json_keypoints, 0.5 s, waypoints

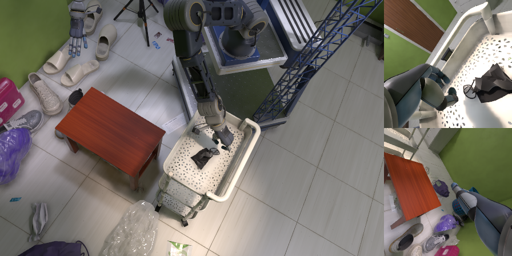R 830 -98 633, 2 10 -99, 36 93 10, 27, tips 47 87 62, 22 122 80, 4 131 84, -14 119 85. L 380 522 689, 0 0 -100, 60 -80 0, 7, tips 14 -26 91, 15 -53 91, 6 -37 62, -8 -34 56. Camera 794 878 1842, -25 -35 -90, -95 28 16
{"right": {"points": [827.3, -110.6, 752.4, 821.7, -120.0, 630.6, 838.3, -76.6, 635.5], "thumb": [46.7, 87.1, 62.0], "index": [22.3, 122.0, 79.8], "middle": [3.7, 130.6, 83.9], "ring": [-14.3, 119.1, 85.3]}, "left": {"points": [380.5, 522.1, 808.9, 388.1, 511.4, 688.9, 372.0, 532.8, 688.9], "thumb": [14.4, -25.6, 90.7], "index": [14.8, -53.4, 91.5], "middle": [5.6, -36.7, 62.3], "ring": [-8.3, -33.5, 55.5]}}

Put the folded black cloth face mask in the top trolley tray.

{"right": {"points": [827.3, -110.5, 752.4, 821.8, -119.7, 630.6, 838.3, -76.6, 635.5], "index": [22.2, 122.3, 80.0], "middle": [3.7, 130.3, 84.6], "ring": [-14.5, 121.4, 82.0]}, "left": {"points": [389.6, 527.7, 804.1, 399.4, 510.8, 684.2, 380.1, 543.3, 684.0], "thumb": [13.4, -17.7, 90.7], "index": [13.8, -61.4, 91.5], "middle": [5.5, -36.9, 62.4], "ring": [-8.3, -33.6, 55.3]}}
